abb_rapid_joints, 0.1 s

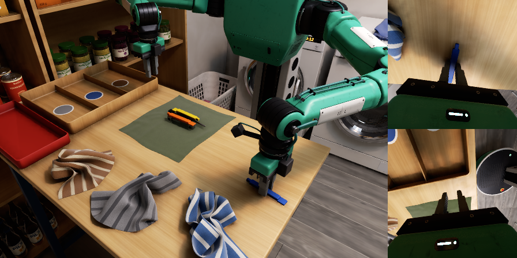R joints 101 44 -96 109 -83 89 -27, 550 -186 102, 0 0 -100, -100 -3 0, 24. L joints 82 47 -83 72 84 -90 -68, 704 394 13, 0 0 -100, -100 4 0, 15. Torso joints 555. Base. Camera 1194 588 551, -61 -54 -58, -66 75 -1
T_ROB_R: MoveAbsJ [100.6,43.7,-96.2,108.8,-82.8,88.7,-26.9], vmax, fine, tool0;
T_ROB_R: g_MoveTo 24.3;
T_ROB_L: MoveAbsJ [82.1,47.0,-82.6,71.8,84.4,-89.8,-68.0], vmax, fine, tool0;
T_ROB_L: g_MoveTo 15.3;
Set_torso [554.9];
Set_base [0.0,0.0,0.0];

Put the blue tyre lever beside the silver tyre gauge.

T_ROB_L: MoveAbsJ [82.3,46.9,-82.5,71.9,84.5,-90.0,-67.9], vmax, fine, tool0;
T_ROB_L: g_MoveTo 12.6;
